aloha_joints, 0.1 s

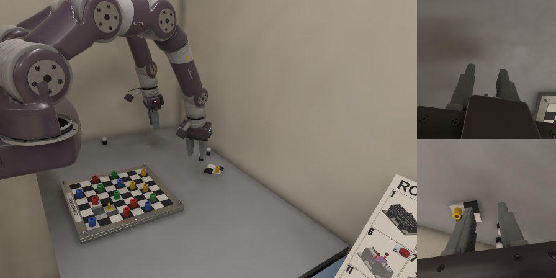R joints -19 52 26 70 11 21 -29, 535 -6 88, 16 13 -98, -63 78 0, 34. L joints 11 60 -10 109 13 14 -33, 497 261 112, 13 -3 -99, -18 -98 0, 34. Torso joints 818. Base. Camera 26 -783 533, 54 75 -39, 83 -56 7
[0.189, 1.048, -0.173, 1.899, 0.223, 0.243, -0.580, 0.36, -0.338, 0.906, 0.455, 1.216, 0.189, 0.368, -0.509, 0.36, 0.818, 0.000, 0.000, 0.000]

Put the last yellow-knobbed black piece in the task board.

[0.189, 1.048, -0.173, 1.899, 0.223, 0.244, -0.580, 0.36, -0.331, 0.948, 0.418, 1.183, 0.104, 0.377, -0.287, 0.36, 0.818, 0.000, 0.000, 0.000]
